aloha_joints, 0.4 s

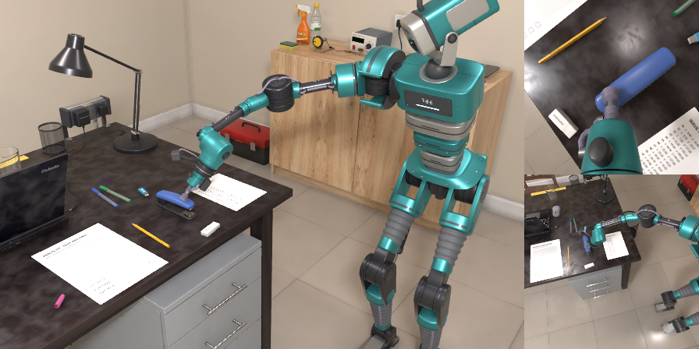R joints 101 54 -93 46 -108 41 28, 607 -493 317, 51 -33 -79, -43 -90 9, 40. Torso joints 400. Camera 1530 545 1108, -69 -56 -46, -63 78 0
[1.763, 0.945, -1.615, 0.801, -1.890, 0.713, 0.491, 1.00, 0.400]

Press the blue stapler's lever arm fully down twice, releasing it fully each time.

[1.793, 0.970, -1.612, 0.842, -1.902, 0.747, 0.496, 1.00, 0.400]
